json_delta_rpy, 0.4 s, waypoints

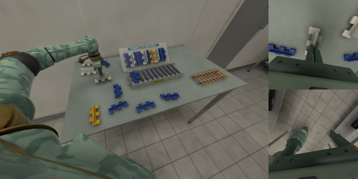R 383 -457 1100, 1 0 -100, 0 -100 0, 110. L 509 476 922, 1 -1 -100, 72 69 0, 4. Base. Head 26 49. Camera 149 34 1339, 59 29 -75, 44 -90 0

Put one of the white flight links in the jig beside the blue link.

{"right": {"position": {"x": -0.1, "y": -0.4, "z": -0.2}}, "left": {"position": {"x": 36.5, "y": -71.3, "z": 56.1}, "rotation": {"roll": -0.1, "pitch": -0.1, "yaw": -25.2}, "grip": 0.00}, "base": {"forward": 0.1, "left": 0.2, "turn_left": 0.0}}
